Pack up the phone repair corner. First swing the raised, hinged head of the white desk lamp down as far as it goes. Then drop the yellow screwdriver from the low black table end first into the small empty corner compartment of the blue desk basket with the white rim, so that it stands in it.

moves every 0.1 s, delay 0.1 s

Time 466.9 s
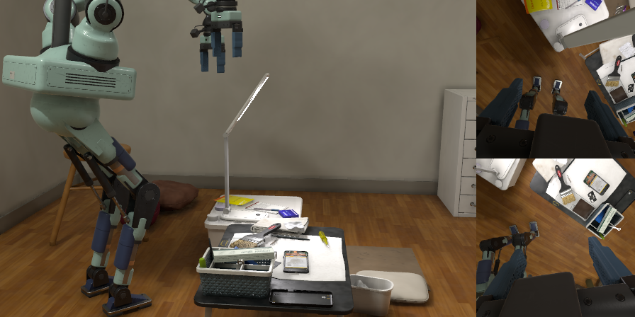C512 R490514679500600500560500420094e438407655 L475531773500600500560500420094e411435766

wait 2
R500502500 L500499500
R500504500e500504500 Le498503499
R499507499e499507500
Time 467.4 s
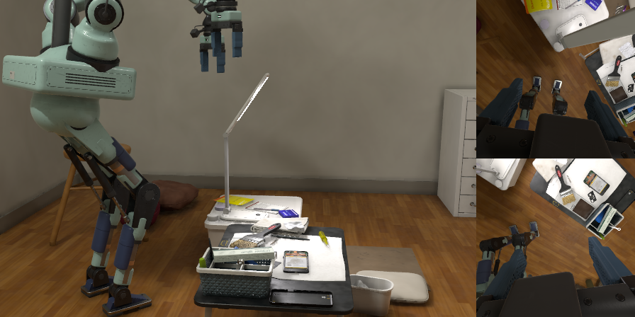C512 R490514679500600500560500420094e438407655 L475531773500600500560500420094e411435766

R499509499e498510499 Le496508498
R499510499e498512499 Le495509498
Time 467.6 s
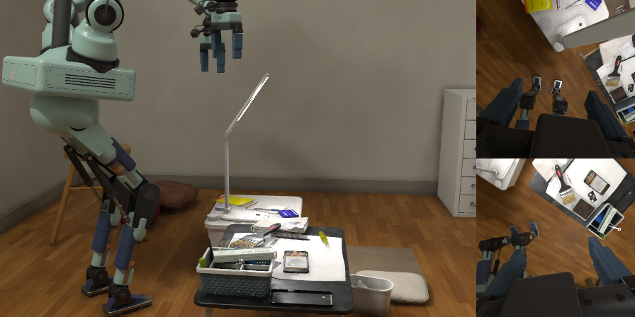C512 R490516679500600500560500420094e438408655 L475531773500600500560500420094e410435766

R500512500e498514499 Le494511498
R500514501e499517499 Le494512497
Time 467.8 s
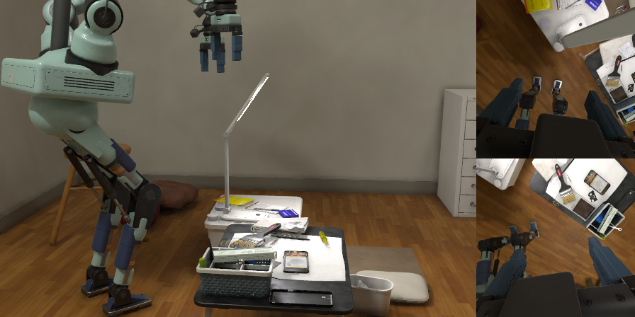C512 R490517679500600500560500420094e438410655 L475531773500600500560500420094e410437766

R500516501e499519499 Le493514497
R500518500e499521499 Le493515497
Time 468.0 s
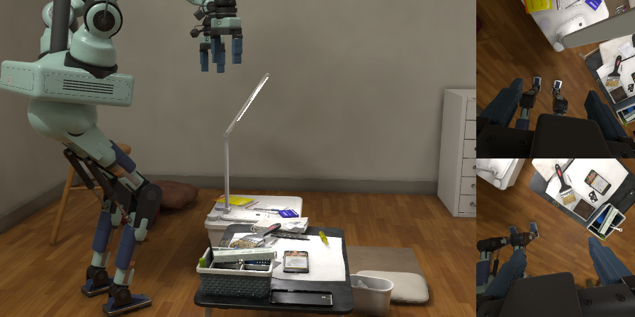C512 R490520679500600500560500420094e437412655 L475531773500600500560500420094e409438765

R500521500e499522500 Le493517497
R500522500e499524500 Le493518497
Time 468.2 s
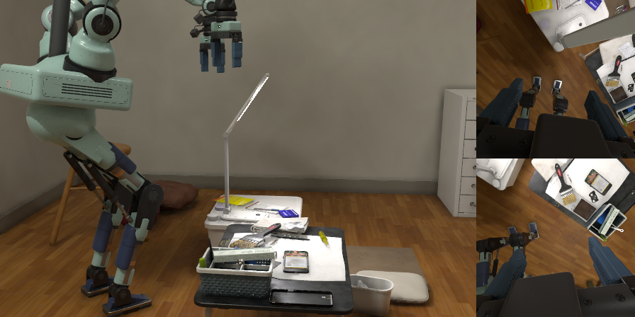C512 R490522679500600500560500420094e437415655 L475531773500600500560500420094e408441765

R500524500e500525500 Le493519496
R500525500e500526500 Le493520496
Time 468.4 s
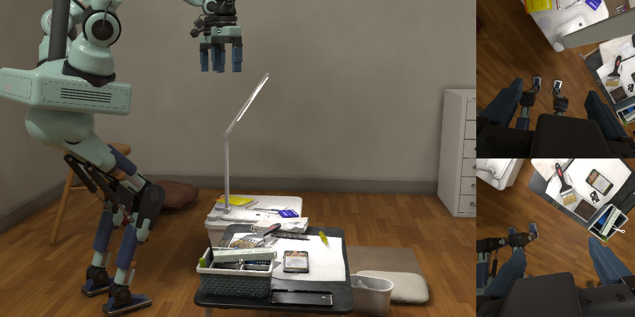C512 R490526679500600500560500420094e437419655 L475531773500600500560500420094e406443764

R501527500e500527500 Le493520496
R501528500e501528500 L500499500e493521497
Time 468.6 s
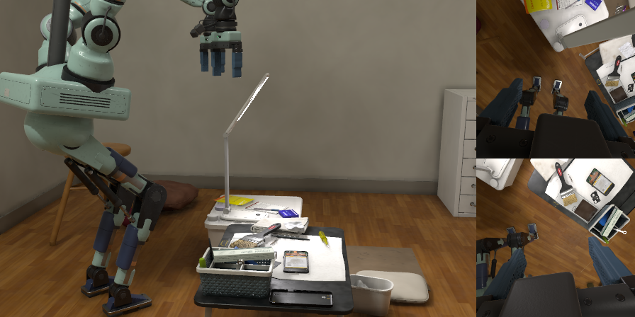C512 R490530679500600500560500420094e437423655 L475531773500600500560500420094e405446764

R501529500e501529501 Le494521497
R500530500e501529501 Le494522497
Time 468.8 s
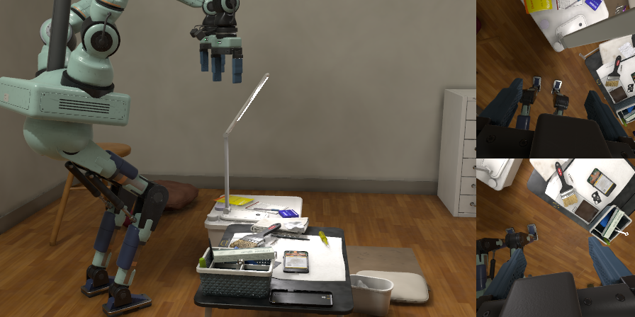C512 R490534679500600500560500420094e437427655 L475531773500600500560500420094e404449763

R500531501e502529501 Le495522497
R500532501e502529502 Le495522498
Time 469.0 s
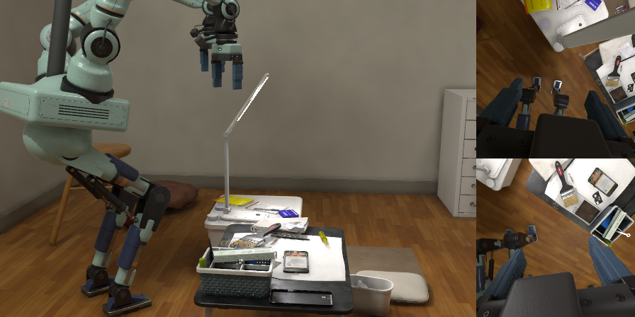C512 R490539679500600500560500420094e437432655 L475531773500600500560500420094e403453763

R500533500e503530502 Le496523498
R500533500e503530502 Le496524498
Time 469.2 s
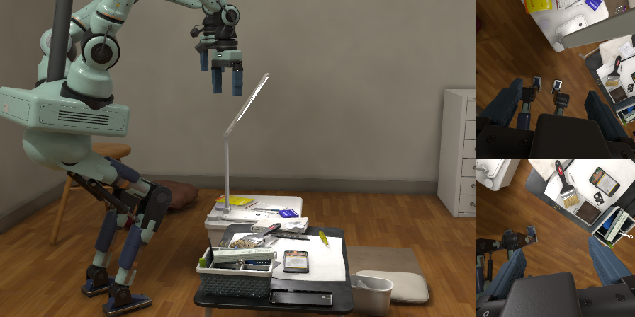C512 R490544679500600500560500420094e438436655 L475531773500600500560500420094e402456762

R500531500e501530501 Le497524498
R500530500e500530501 Le497525498
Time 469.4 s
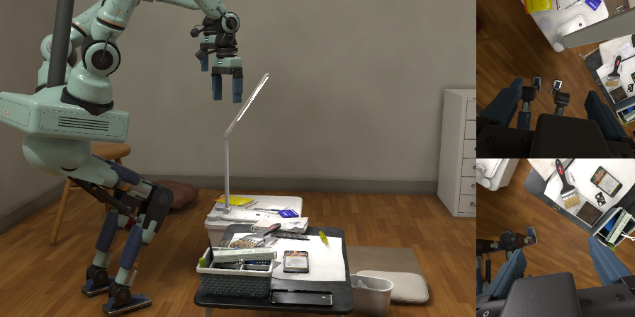C512 R490549679500600500560500420094e438441655 L475531773500600500560500420094e402460762

R501530500e500530501 Le498526499
R501530500e500530502 Le498526499
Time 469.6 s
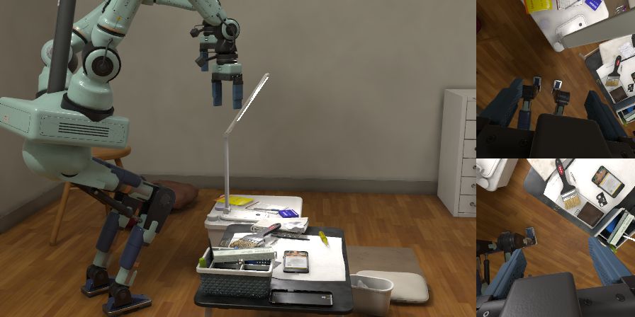C512 R490554679500600500560500420094e438445655 L475531773500600500560500420094e401463762

R501529500e500530502 Le499526499
R500529501e499529501 Le500527499
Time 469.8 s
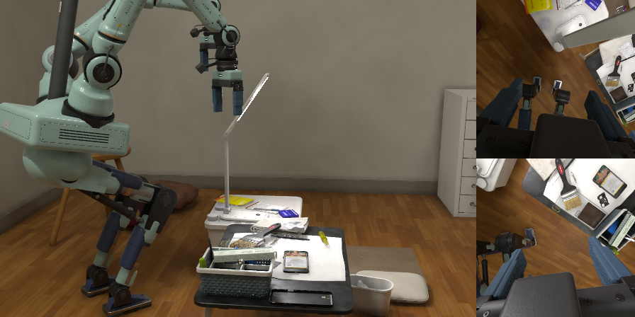C512 R490559679500600500560500420094e438450656 L475531773500600500560500420094e401468762

R500528501e499530501 Le501527499
R500528500e499529501 Le501528499
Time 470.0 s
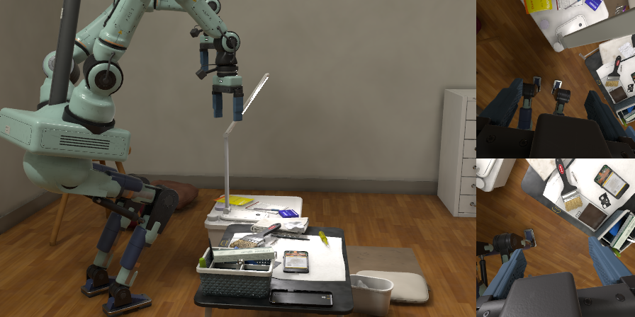C512 R490563679500600500560500420094e438455656 L475531773500600500560500420094e401472762

R500527500e498529501 Le502528499
R500525500e498528501 L500501500e503528499
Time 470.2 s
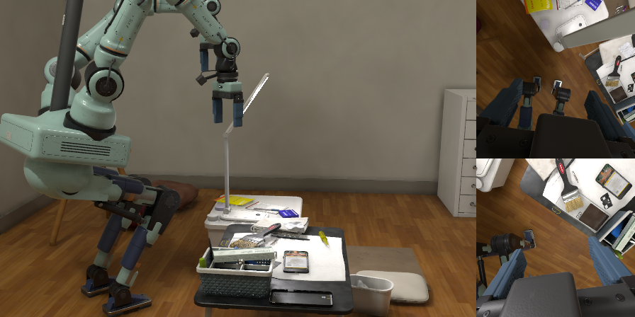C512 R490568679500600500560500420094e438459656 L475531773500600500560500420094e401476761

R500524500e497527501 Le504528499
R500522500e497525500 Le504526499
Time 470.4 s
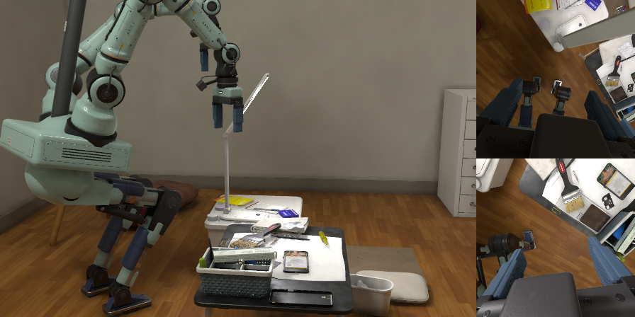C512 R490571679500600500560500420094e437464656 L475531773500600500560500420094e401480761

R500520500e499522501 Le504523499
R500518500e500518501 Le504519499
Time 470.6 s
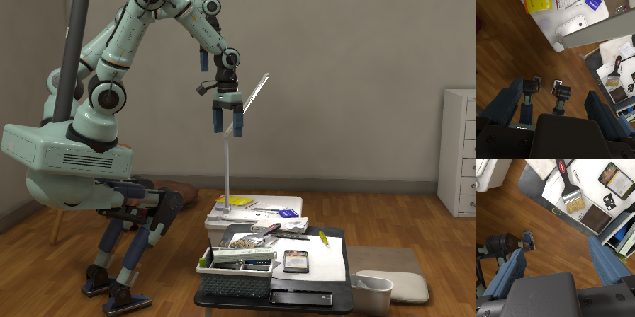C512 R490575679500600500560500420094e437468656 L475531773500600500560500420094e402484761

R500516500e501514501 Le504515499
R500515500e502512501 L500501500e503512499
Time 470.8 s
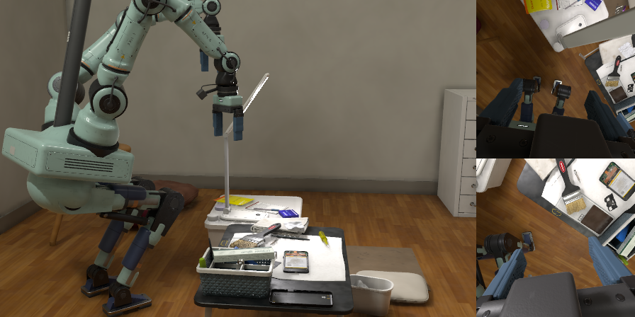C512 R490578679500600500560500420094e437471656 L475531773500600500560500420094e402488761

R500513500e502510501 Le503510499
R500511500e502508501
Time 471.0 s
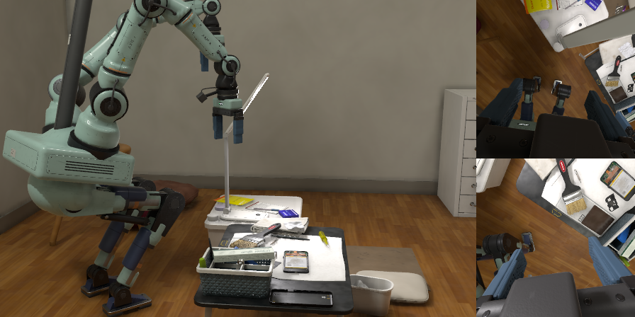C512 R490580679500600500560500420094e437473657 L475531773500600500560500420094e403490761

R500509500e502506501
R500506500
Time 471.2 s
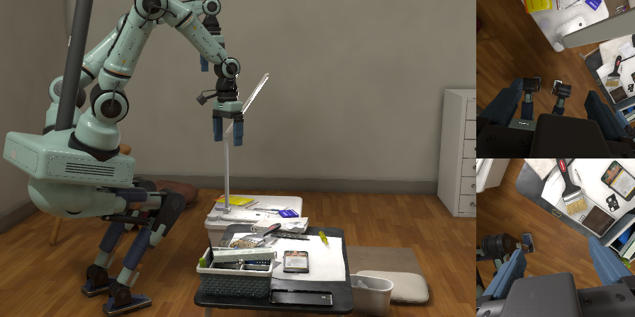C512 R490582679500600500560500420094e437474657 L475531773500600500560500420094e403491761

hold
hold
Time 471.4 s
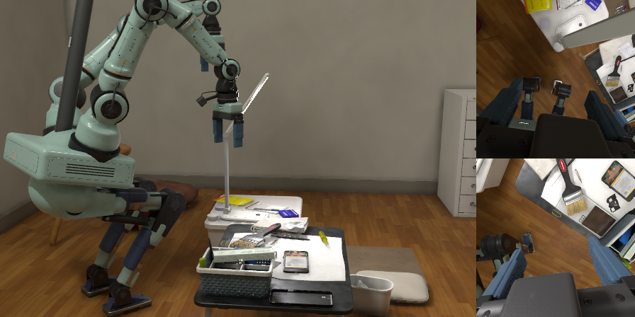C512 R490583679500600500560500420094e438475657 L475531773500600500560500420094e404492761

hold
R510507500499502499490 L505506501501500496460
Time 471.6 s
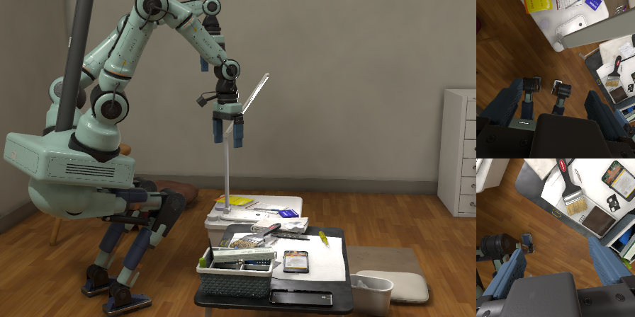C512 R490583679500600500560500420094e438475657 L475531773500600500560500420094e404492761

R521513501499505498500 L510512501503500492460
R538523501498509496500 L518521502506500486460
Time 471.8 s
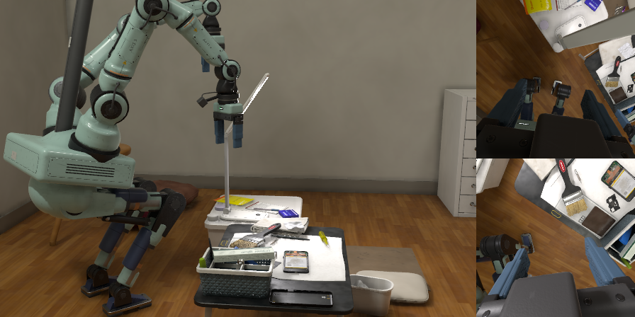C512 R491584679500600500559499419084e438475657 L476532773502600501560499420067e403492761

R551530502497513494500 L524528503508500481460
R560535502497515492500 L530533503509500478460
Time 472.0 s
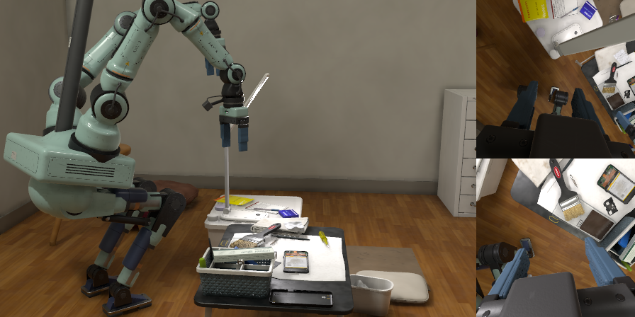C512 R497587679502600499555498417084e442477659 L478535773509600504560498420036e401490761

R563538503497517491500 L533536502510500477479
R564539502497518490500 L536537499508500479500
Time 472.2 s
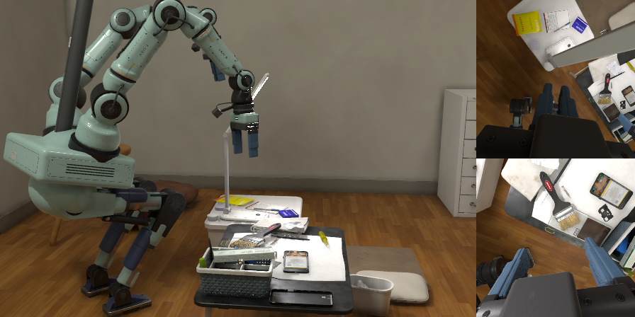C512 R506592679506600496548494412084e449482662 L483541774521597509560495420000e397487762

R564541503497518489500 L538536497507500482500
R564542502497519488500 L539533494
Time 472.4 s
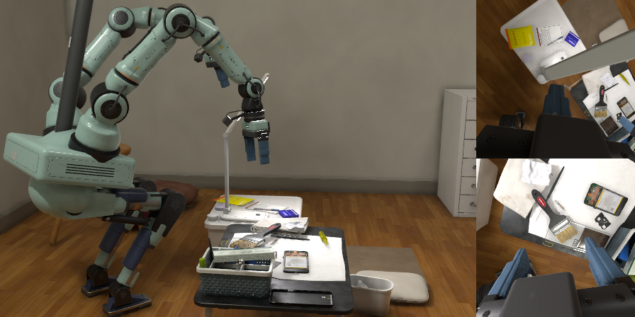C512 R516599680510599494539490408084e457488666 L489546774531594513559492420000e396486762

R563543503498520488500 L538530493503500493500
R562543502498521487500 L534526492
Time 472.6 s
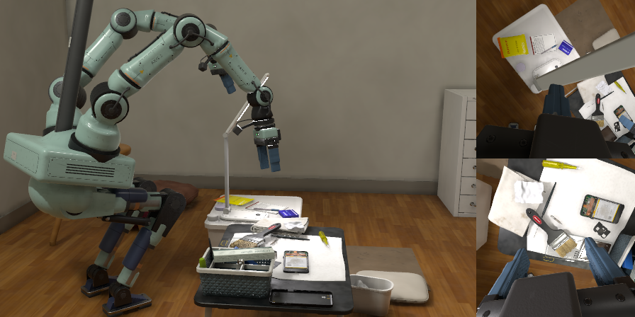C512 R526605680515598491529487405084e463494670 L495551773537592515558490419000e398487761

R560543502499521486500 L531523492
R557543502499521485500 L530522492
